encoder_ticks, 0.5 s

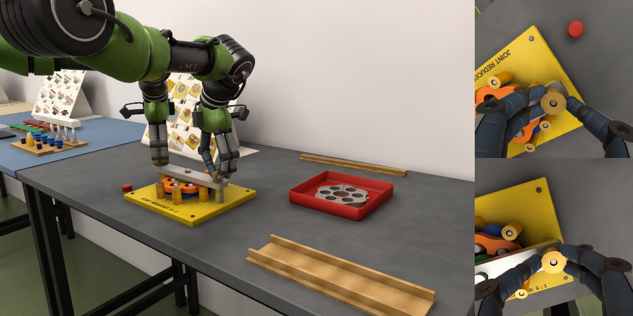R joints -8 18 65 35 -75 102, 577 -104 935, -3 -8 -100, -18 -98 8, 20, tips 0 -21 144, 12 15 146, -12 17 145. L joints -20 19 64 -35 -74 -102, 576 92 934, -7 -6 -100, 62 78 -9, 20, tips 0 21 145, 12 -17 147, -12 -16 146. Torso joints 843. Base. Camera 17 -675 1202, 71 65 -29, 67 -74 -4
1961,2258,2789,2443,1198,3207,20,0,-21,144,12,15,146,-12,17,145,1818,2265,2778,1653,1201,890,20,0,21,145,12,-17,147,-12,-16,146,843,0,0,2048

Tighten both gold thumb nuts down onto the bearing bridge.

1921,2186,2890,2214,1452,3814,6,0,-6,139,12,5,142,-12,7,142,1858,2192,2880,1880,1454,282,6,0,6,139,12,-3,142,-12,-5,142,843,0,0,2048
